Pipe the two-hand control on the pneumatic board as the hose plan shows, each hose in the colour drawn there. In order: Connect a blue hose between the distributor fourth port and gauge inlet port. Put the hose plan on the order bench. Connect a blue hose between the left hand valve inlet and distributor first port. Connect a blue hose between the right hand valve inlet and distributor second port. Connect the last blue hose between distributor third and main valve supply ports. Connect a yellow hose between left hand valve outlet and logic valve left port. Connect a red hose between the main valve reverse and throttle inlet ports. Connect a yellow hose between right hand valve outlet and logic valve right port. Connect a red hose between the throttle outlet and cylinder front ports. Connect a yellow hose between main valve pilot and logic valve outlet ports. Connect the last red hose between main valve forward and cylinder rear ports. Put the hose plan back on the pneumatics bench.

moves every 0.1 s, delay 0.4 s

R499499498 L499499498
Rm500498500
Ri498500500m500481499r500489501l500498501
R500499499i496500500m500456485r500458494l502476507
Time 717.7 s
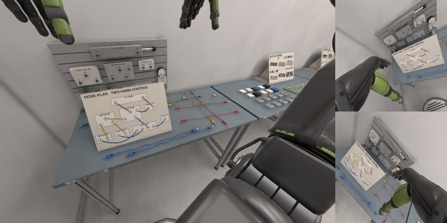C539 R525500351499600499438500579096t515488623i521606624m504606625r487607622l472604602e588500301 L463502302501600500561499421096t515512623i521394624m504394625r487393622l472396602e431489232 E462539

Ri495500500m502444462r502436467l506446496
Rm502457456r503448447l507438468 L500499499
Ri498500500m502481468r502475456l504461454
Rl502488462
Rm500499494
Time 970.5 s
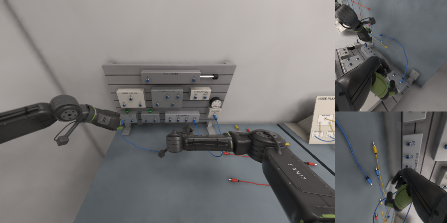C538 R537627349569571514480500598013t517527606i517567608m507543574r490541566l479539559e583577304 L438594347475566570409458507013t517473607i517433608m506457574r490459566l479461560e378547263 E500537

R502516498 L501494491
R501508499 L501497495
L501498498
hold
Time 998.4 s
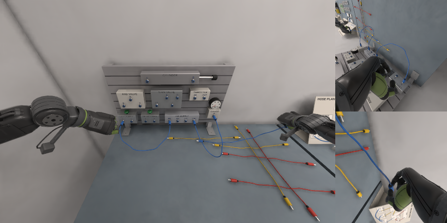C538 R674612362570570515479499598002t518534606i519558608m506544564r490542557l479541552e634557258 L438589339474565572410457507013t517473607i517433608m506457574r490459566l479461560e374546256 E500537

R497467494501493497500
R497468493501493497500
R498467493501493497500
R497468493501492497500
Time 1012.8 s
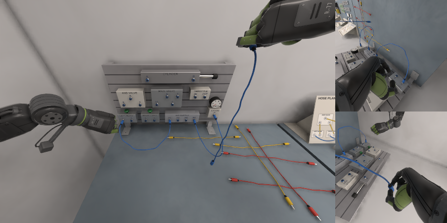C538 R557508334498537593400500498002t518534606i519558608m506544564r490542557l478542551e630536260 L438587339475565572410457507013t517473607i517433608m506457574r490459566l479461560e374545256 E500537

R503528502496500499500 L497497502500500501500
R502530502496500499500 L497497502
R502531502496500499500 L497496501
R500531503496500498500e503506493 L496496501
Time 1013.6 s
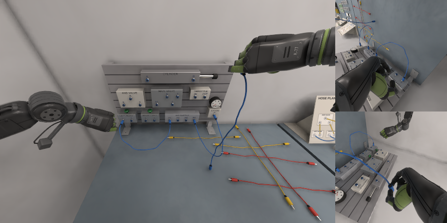C538 R558527336500544590400502499002t518534606i519558608m506544564r490542557l478542551e633542257 L436586340474565572410456507013t517473607i517433608m506457574r490459566l479461560e374545256 E500537

R468509496498501498500 L496497502
R468508495 L497497501
R468508495499500499500 L497497501
R468509495498500498500 L497496501500500501500
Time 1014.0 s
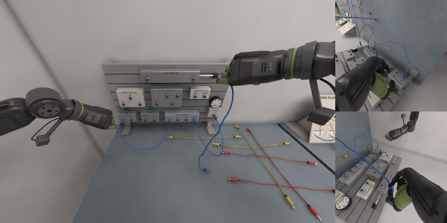C538 R552534336502548588400505500002t518534606i519558608m506544564r490542557l478542551e631540260 L435584342474565572410456507013t517473607i517433608m506457574r490459566l479461560e374545257 E500537

R469509496498500498500 L497496502
R469509496498500498500 L497497502
R469509496498500498500 L497497502
R469509496498501498500e475485523 L497496502
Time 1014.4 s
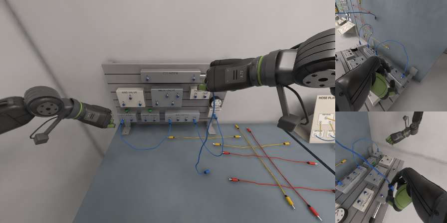C538 R537539334504550587400508501002t518534606i519558608m506544564r490542557l478542551e626535270 L433583343474564572411455507013t517473607i517433608m506457574r490459566l479461560e375545256 E500537

R469508495 L497496502500500501500
R469508495499500499500 L498497501
R470511496498500498500 L498497501
R471511497498500498500 L498496502
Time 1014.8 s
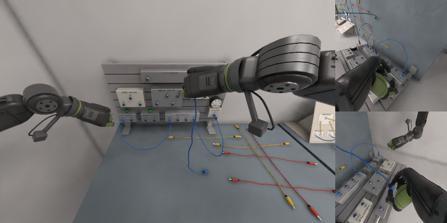C538 R524543333506553585401511501002t518534606i519558608m506544564r490542557l478542551e616530281 L432582344473564572411455507013t517473607i517433608m506457574r490459566l479461560e375544256 E500537

R471511497498500498500 L498496502
R471511497498500498500 L498496501
R471512498498500498500e467493514 L498496501500500501500
R473512498498500498500 L498496501
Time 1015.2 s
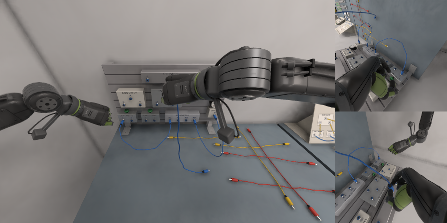C538 R510548332509555583401514501002t518534606i519558608m506544564r490542557l478542551e604525290 L430582345473564572411454507013t517473607i517433608m506457574r490459566l479461560e375544257 E500537

R484507498 L499497501
hold
R502499498500500501500
hold
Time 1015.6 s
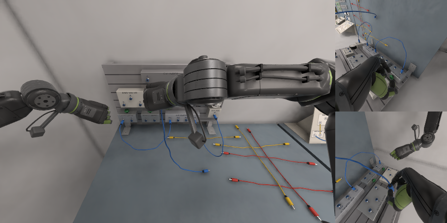C538 R497554331511557581401517501002t518534606i519558608m506544564r490542557l478542551e591523297 L429581346472564572412454507013t517473607i517433608m506457574r490459566l479461560e375544257 E500537

hold
hold
hold
L500499499
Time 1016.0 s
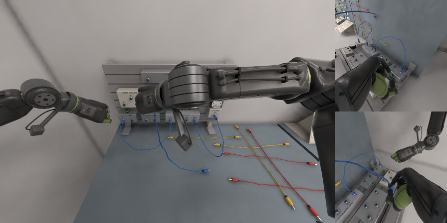C538 R493556331512558581402518501002t518534606i519558608m506544564r490542557l478542551e586522299 L429581347472564572412453507013t517473607i517433608m506457574r490459566l479461560e376544257 E500537

L500499499
hold
hold
hold
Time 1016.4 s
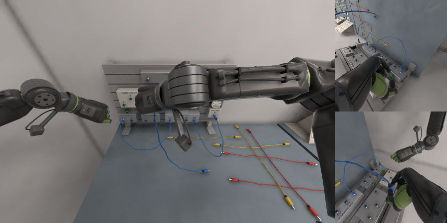C538 R493556331511558581402518501002t518534606i519558608m506544564r490542557l478542551e586522299 L428581347472564572412453507013t517473607i517433608m506457574r490459566l479461560e376544257 E500537

R488504498499500499500 L500498500
R475509498498501498500 L498497501501500501500
R469512498498501498500 L497497502
R470512497498500498500 L497496502
R472512496497500498500 L499496501
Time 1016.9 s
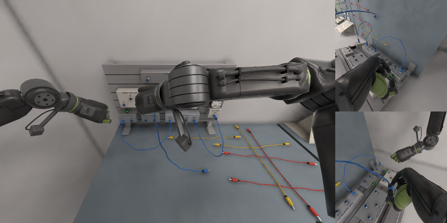C538 R493556331511558581402517501002t518534606i519558608m506544564r490542557l478542551e586522299 L428581347472564572412453507013t517473607i517433608m506457574r490459566l479461560e375544257 E500537

R474512498497500498500 L499496501
R483518504498500499500 L499496501500500501500
R493524509498500500500e490512506 L498496502
R499528513498500500500 L499496502
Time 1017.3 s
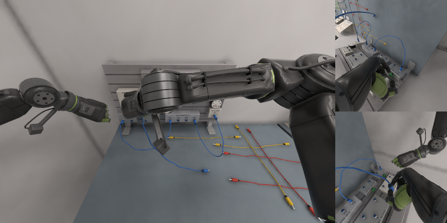C538 R481561330514560579402521501002t518534606i519558608m506544564r490542557l478542551e573522303 L427580348472563572412453507013t517473607i517433608m506457574r490459566l479461560e376544257 E500537

R500528514498500499500 L499497502
R500528513498500499500 L498497502500499501500
R499528513498499500500 L497496501
R500528513497500500500 L498496501
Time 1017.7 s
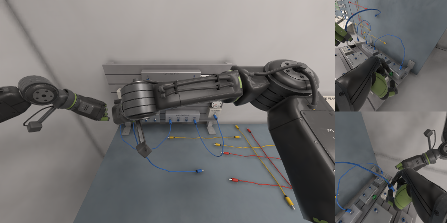C538 R473568331516563576403523501002t518534606i519558608m506544564r490542557l478542551e564525305 L426579349471563572412452507013t517473607i517433608m506457574r490459566l479461560e376543258 E500537

R500528513497500499500 L498496501
R500528513498500499500 L498496502
R500528514498500500500e496516503 L498496502500500501500
R501527515498500500500 L498497502
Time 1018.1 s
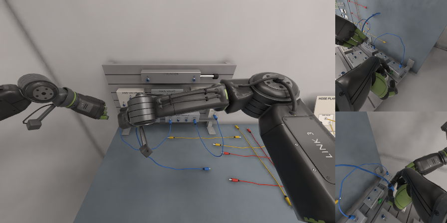C538 R472582338516565574403524500002t518534606i519558608m506544564r490542557l478542551e562533308 L424578350470563572413451506013t517473607i517433608m506457574r490459566l479461560e376543258 E500537

R501525517497499500500 L498496501
R500522521497499500500 L498496501
R500520524497499500500 L498496502501500501500
R500518525497499500500i501495498 L498497502
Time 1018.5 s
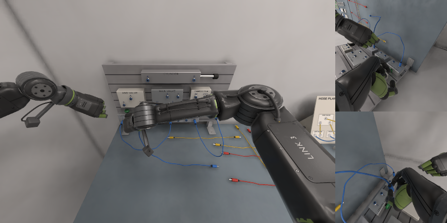C538 R472595344517568571403525499002t518534606i519558608m506544564r490542557l478542551e561541310 L423577351470563572413451506013t517473607i517433608m506457574r490459566l479461560e376543258 E500537

R500518525496499500500t500504498i501494497m500501499r500501499 L498496502
R500517523497499500500t500505498i501493497 L498496501
R500515520498499501500t501506497i501492496 L498496501500500501500
R500511514498499501500t501507497
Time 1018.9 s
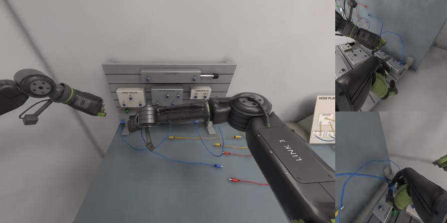C538 R471605354517571568403526497002t518534606i519558608m506544564r490542557l478542551e559547311 L421576353469562572413451506013t517473607i517433608m506457574r490459566l479461560e377542259 E500537

R501506509t501504498i501494497 L500498500
R501502504t500503499i501496498
hold
hold
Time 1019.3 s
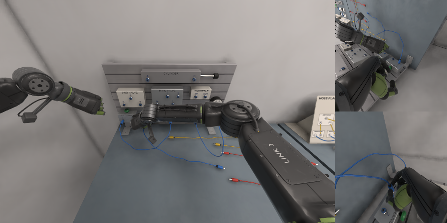C538 R471613364516574565404526495003t518534606i519558608m506545563r490543556l478542551e556554311 L420574354469562572414450506013t517473607i517433608m506457574r490459566l479461560e377542259 E500537

hold
hold
R502499499 L502498498
L503498498
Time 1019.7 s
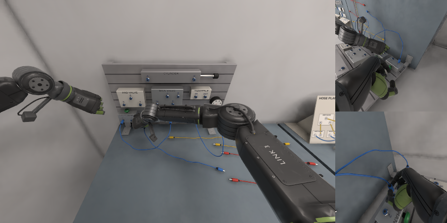C538 R471615367516575564403526494003t518534606i519558608m506545563r490543556l478542551e554556311 L420574354469562572414450506013t517473607i517433608m506457574r490459566l479461560e377542259 E500537

R502499499
hold
hold
L501499499
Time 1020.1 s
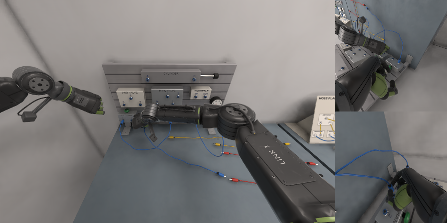C538 R471615367516575564403525494003t518534606i519558608m506545563r490543556l478542551e555556311 L420574354469562572414450506013t517473607i517433608m506457574r490459566l479461560e377542259 E500537

hold
hold
hold
hold
